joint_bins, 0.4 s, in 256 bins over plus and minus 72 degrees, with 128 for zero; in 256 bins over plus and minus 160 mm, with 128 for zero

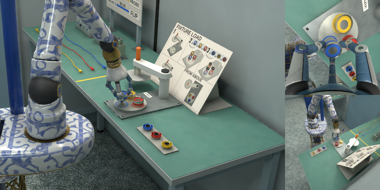R joints -74 20 -29 127 8 23 77, 357 286 69, 24 9 -97, 79 -60 14, 41, tips 0 -29 146, 25 14 145, -25 14 146. Torso joints 535. Base. Camera 164 -1487 973, 14 88 -45, 99 -13 4

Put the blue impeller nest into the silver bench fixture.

135 132 134 126 134 129 122 48 128 128 128 128 128 128 128 128 128 128 128 128 128
